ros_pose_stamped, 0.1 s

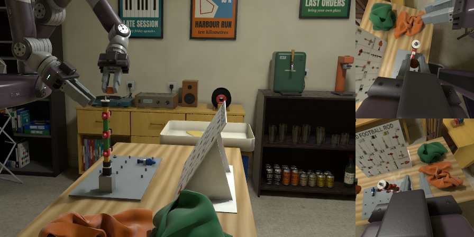R 431 -223 316, 79 -8 -61, -10 -100 0, 26. L 446 -65 334, 3 -64 -77, -100 -4 -1, 25. Base. Camera 797 -1168 466, -12 97 -20, 99 12 2
right_pose: {position: {x: 0.4308, y: -0.2235, z: 0.3164}, orientation: {x: 0.896, y: -0.043, z: 0.441, w: 0.022}}
right_gripper: {position: 0.0259}
left_pose: {position: {x: 0.4462, y: -0.0646, z: 0.3341}, orientation: {x: 0.678, y: -0.651, z: 0.250, w: 0.234}}
left_gripper: {position: 0.0249}
base: {forward: 0.0000, left: 0.0000, turn_left: 0.000}

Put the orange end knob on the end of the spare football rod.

right_pose: {position: {x: 0.4309, y: -0.2237, z: 0.3163}, orientation: {x: 0.896, y: -0.043, z: 0.441, w: 0.022}}
left_pose: {position: {x: 0.4488, y: -0.0934, z: 0.3512}, orientation: {x: 0.666, y: -0.661, z: 0.246, w: 0.243}}
left_gripper: {position: 0.0150}
base: {forward: 0.0001, left: -0.0001, turn_left: 0.000}
